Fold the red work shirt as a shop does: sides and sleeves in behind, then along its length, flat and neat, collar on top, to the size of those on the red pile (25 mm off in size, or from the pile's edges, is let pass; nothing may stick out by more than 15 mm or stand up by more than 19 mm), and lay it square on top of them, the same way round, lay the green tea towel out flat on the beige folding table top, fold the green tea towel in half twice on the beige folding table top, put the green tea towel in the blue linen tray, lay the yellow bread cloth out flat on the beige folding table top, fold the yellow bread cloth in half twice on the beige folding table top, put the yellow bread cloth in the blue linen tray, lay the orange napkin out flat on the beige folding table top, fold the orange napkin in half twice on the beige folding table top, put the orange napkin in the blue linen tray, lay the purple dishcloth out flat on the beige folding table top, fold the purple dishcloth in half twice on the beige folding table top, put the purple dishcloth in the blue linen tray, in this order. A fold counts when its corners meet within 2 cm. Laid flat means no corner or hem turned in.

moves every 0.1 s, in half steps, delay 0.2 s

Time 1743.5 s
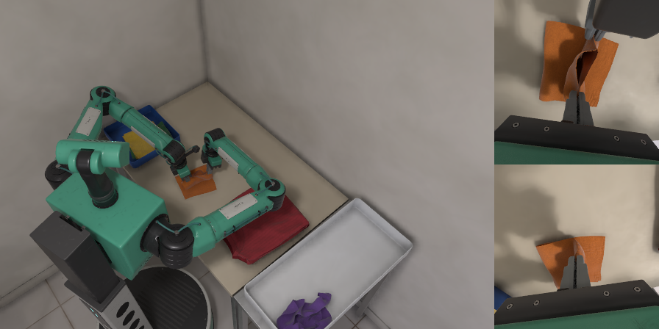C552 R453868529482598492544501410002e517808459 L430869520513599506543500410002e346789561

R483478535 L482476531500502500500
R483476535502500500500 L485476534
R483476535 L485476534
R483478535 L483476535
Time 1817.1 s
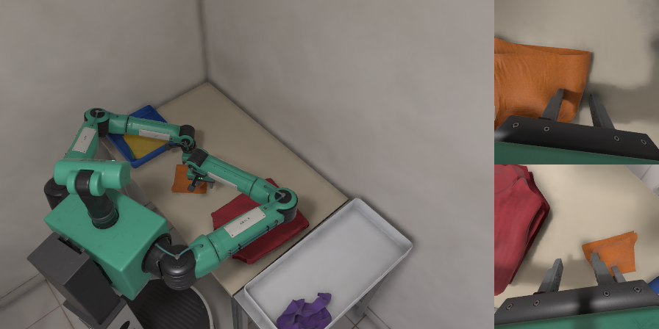C552 R452853500502599516401500512049e527794437 L431883547500600496509504600045e341803544

R480530531512466496500
R479536535508478497500
R475540540
R477542539
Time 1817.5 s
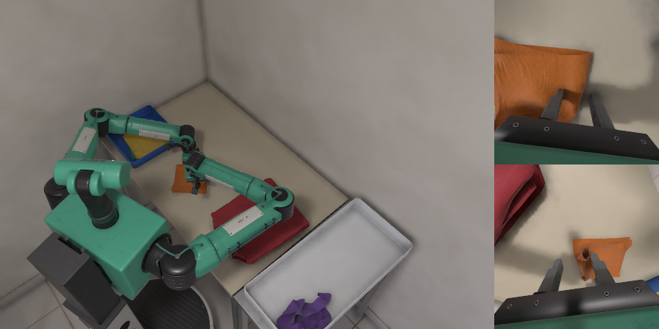C552 R447860507500597525401503487049e523798442 L431883547500600496509504600045e341803544

R483540535
R487528524
R492518513
R497508506
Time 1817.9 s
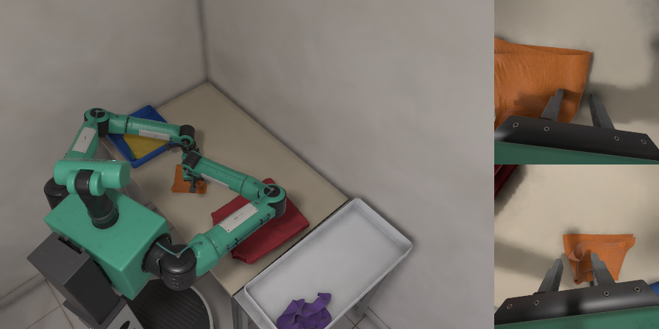C552 R443868514500597525401503486049e519802446 L431883547500600496509504600045e341803544

hold
hold
hold
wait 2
R504498497
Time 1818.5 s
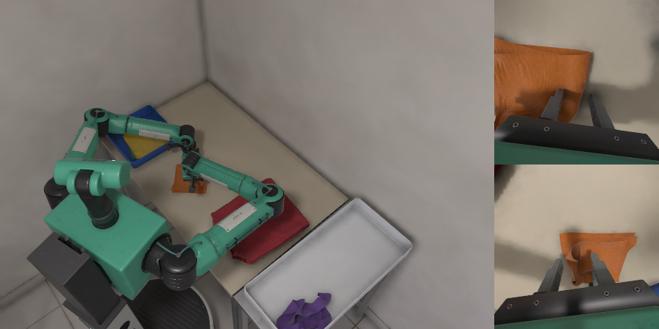C552 R443869516500597525401503486049e517803448 L431883547500600496509504600045e341803544

hold
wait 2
R500502500
R500506502500500500497
R501514506500500500507
